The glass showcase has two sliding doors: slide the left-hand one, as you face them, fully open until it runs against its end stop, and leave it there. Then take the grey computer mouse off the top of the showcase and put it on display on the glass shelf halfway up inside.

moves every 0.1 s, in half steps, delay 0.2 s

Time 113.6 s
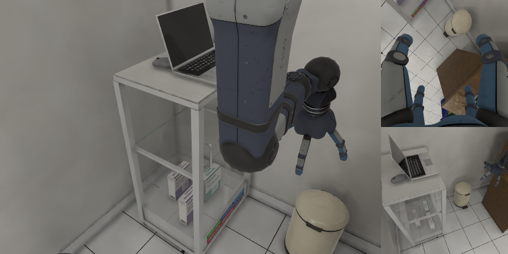C535 R576623396520595523583496445150t500414647i586500647m500586647r414500647e519572334

hold
R498500502
R487500507502500498500
R471498516506498496500
R448496524510498495500
R427492535514498495500
R407486538520496495500
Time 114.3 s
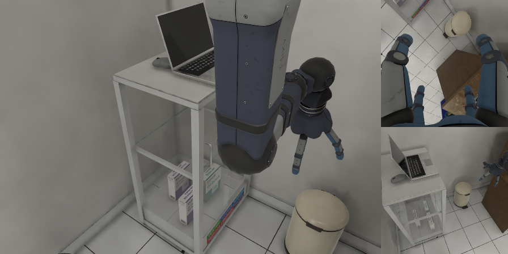C535 R572623398521594526584496445150t500414647i586500647m500586647r414500647e517573331

R389478538526494498500
R369470533532490504500
R356462526537488511500
R345454511537486519500
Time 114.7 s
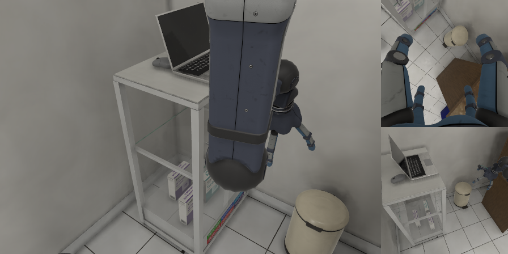C535 R552620406523588541585502448150t500414647i586500647m500586647r414500647e512572318

R342448497534484524500
R347446483532482530500
R358446472528480534500
R374450463520482533500
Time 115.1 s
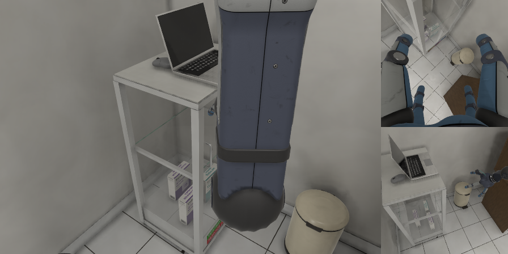C535 R520610408507577563588526460150t500414647i586500647m500586647r414500647e517568300

R396456461514484531500
R422464464510486525500
R450476474507490517500
R475488488503494508500
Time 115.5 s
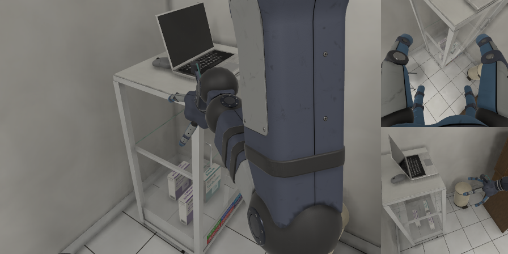C535 R496600401483567572583549475150t500414647i586500647m500586647r414500647e526564291

hold
R496500500
hold
hold
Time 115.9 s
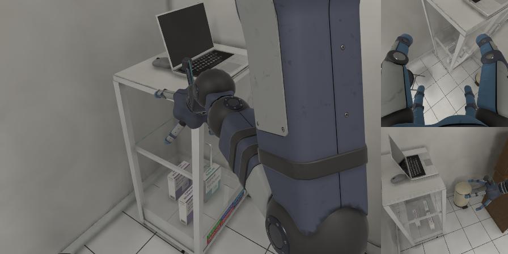C535 R492598399477564573581554479150t500414647i586500647m500586647r414500647e527563290

B502499502
B507496507
R500500500 B514492513
B521488520
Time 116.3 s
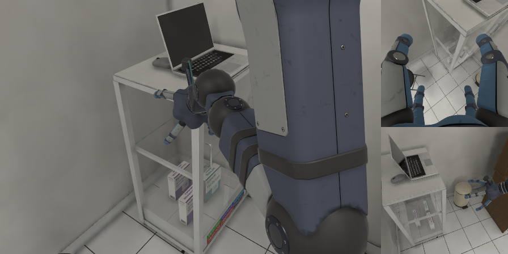C535 R492598399476564573581554479150t500414647i586500647m500586647r414500647e529563290

B528484527
B535480534
B541477540
B546475544
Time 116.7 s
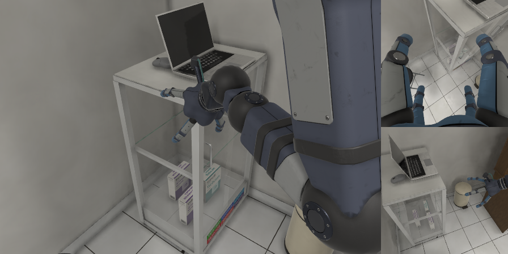C535 R500598404469564570583554487150t500414647i586500647m500586647r414500647e543563297

B550473549
B555471553
B558469556
B561467558
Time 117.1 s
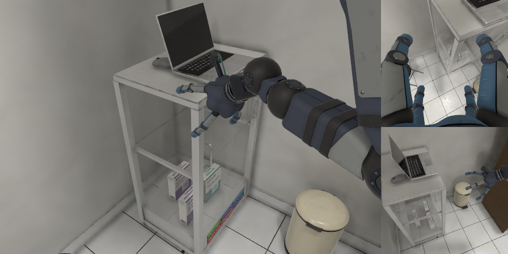C535 R509598411461564566584554497150t500414647i586500647m500586647r414500647e569563313

B563466560
B564466562
B564467562
B563467561
